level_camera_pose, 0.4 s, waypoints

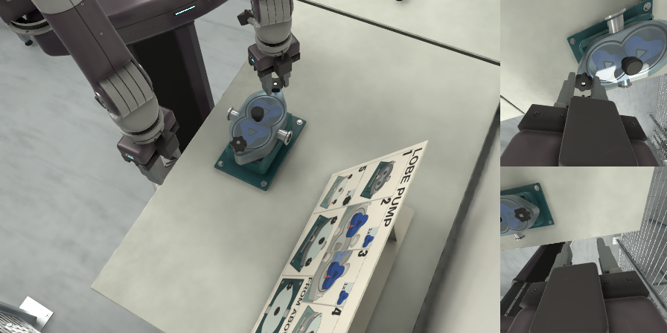R -211 711 386, 0 100 0, -46 0 -89, 49. L -7 806 629, 0 100 0, -88 0 -47, 32. Base. Camera 943, -7 88 47, 100 8 0
R447678347500600500454500411049 L498701407500600500412500453032 B500500500

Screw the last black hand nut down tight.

R447678346 L498702407500600500412500452049
